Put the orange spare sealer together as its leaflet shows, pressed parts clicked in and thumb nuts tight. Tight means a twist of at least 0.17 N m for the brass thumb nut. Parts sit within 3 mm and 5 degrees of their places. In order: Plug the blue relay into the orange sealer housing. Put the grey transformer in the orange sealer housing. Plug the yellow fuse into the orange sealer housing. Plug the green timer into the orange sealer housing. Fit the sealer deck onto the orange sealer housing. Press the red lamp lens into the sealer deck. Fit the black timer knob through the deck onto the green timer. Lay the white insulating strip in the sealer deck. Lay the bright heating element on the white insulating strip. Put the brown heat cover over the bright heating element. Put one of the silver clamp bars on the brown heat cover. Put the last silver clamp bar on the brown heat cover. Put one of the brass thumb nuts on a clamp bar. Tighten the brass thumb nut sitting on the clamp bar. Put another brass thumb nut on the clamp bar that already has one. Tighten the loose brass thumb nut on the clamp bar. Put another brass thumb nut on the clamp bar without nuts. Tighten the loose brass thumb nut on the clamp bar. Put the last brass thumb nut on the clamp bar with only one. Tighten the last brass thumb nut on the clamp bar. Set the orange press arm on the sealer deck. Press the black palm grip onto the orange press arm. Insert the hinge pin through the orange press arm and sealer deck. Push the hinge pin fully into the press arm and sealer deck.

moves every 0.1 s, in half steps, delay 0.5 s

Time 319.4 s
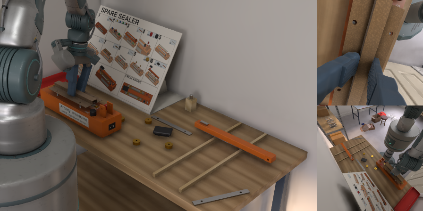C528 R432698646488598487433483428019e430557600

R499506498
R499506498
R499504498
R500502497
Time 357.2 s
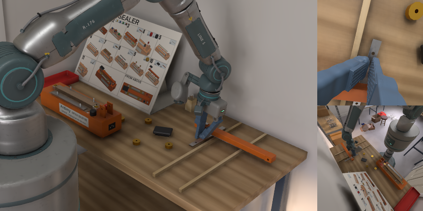C528 R538716611491599508430488570004e492578573

hold
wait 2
R497506500
R497514500
R497516500
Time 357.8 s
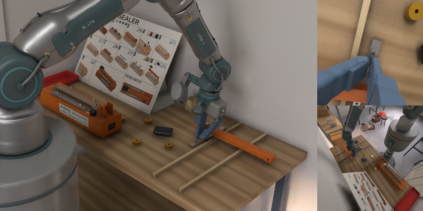C528 R538716611492599508430488570004e492578573

R497510500
R491504492
R484502484
R473502471
R465502464
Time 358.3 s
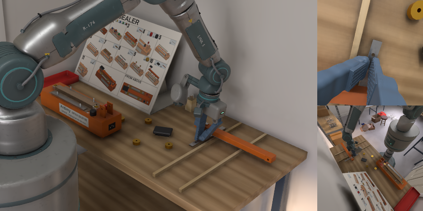C528 R538718611491599508430488570004e493580573

R457502458
R453502453
R450502450
R450502450
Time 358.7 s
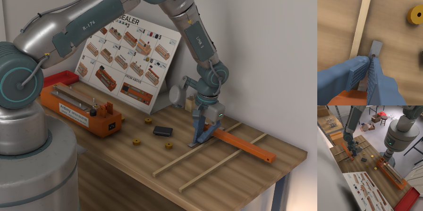C528 R536718609492599509430488570004e492578572

R452502452
R452502452
R451502452
R452502452
